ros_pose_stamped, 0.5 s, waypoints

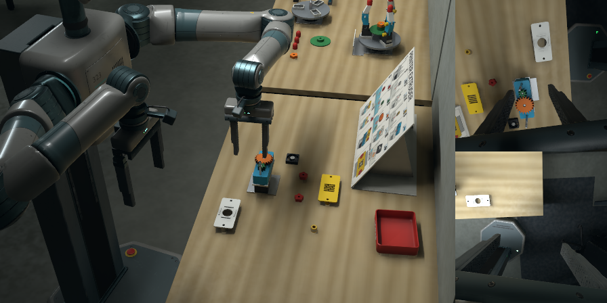R 397 -300 363, 0 0 -100, 0 -100 0, 128. L 491 104 171, 0 0 -100, -98 -19 0, 71. Base. Camera 1051 -1222 1333, -34 70 -63, 92 40 -5
right_pose: {position: {x: 0.3966, y: -0.3002, z: 0.3628}, orientation: {x: 1.000, y: -0.001, z: 0.001, w: 0.001}}
right_gripper: {position: 0.1280}
left_pose: {position: {x: 0.4912, y: 0.1037, z: 0.1707}, orientation: {x: -0.772, y: 0.636, z: -0.001, w: 0.001}}
left_gripper: {position: 0.0715}
base: {forward: 0.0000, left: 0.0000, turn_left: 0.000}

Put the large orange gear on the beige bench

right_pose: {position: {x: 0.3964, y: -0.3005, z: 0.3627}, orientation: {x: 1.000, y: -0.001, z: 0.002, w: 0.001}}
left_pose: {position: {x: 0.5069, y: 0.1665, z: 0.1304}, orientation: {x: -0.772, y: 0.635, z: 0.001, w: 0.002}}
base: {forward: 0.0000, left: -0.0001, turn_left: 0.000}
